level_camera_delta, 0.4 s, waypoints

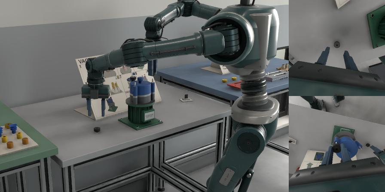R 37 422 1645, 0 100 0, -48 0 -88, 25. L -201 571 1527, -1 100 -1, 100 1 -4, 46. Base. Camera 655, 0 31 95, 100 0 0

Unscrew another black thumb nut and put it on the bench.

R510472528501532500475 L510431510500532499500 B500500500
